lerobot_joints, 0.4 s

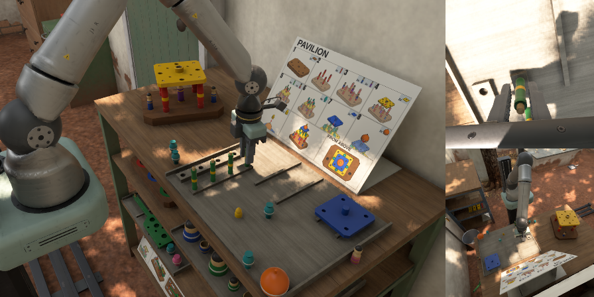R joints -8 38 -25 110 26 37 -23, 515 -99 910, 0 0 -100, -17 -98 0, 23. Torso joints 572. Base. Camera -2 -743 1533, 46 67 -59, 83 -56 0
{"j1.pos": -8.2, "j2.pos": 38.4, "j3.pos": -25.4, "j4.pos": 110.1, "j5.pos": 26.0, "j6.pos": 37.4, "j7.pos": -23.3, "grip.pos": 21, "t1.pos": 572.4, "forward.pos": 0.0, "left.pos": 0.0, "turn_left.pos": 0.0}

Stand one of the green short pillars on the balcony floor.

{"j1.pos": -8.2, "j2.pos": 38.3, "j3.pos": -25.4, "j4.pos": 110.1, "j5.pos": 26.0, "j6.pos": 37.4, "j7.pos": -23.3, "grip.pos": 12, "t1.pos": 572.5, "forward.pos": 0.0, "left.pos": -0.2, "turn_left.pos": 0.0}
